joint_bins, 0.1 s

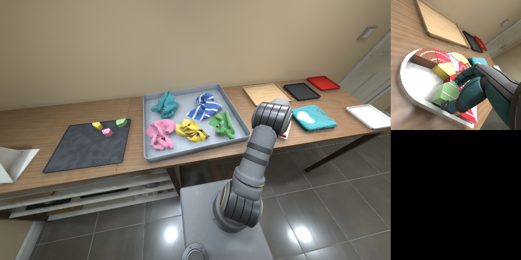R joints 30 43 -23 88 30 15 -13, 450 -419 58, 2 -2 -100, 57 -82 2, 41, tips 13 9 104, 17 63 106, 4 63 105. Torso joints 563. Base. Head -10 52. Camera 14 145 678, 61 -11 -79, -17 -98 0

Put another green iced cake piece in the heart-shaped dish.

129 128 129 129 128 127 127 84 128 128 128 128 128 128 128 128 128 128 128 128 128 128 128
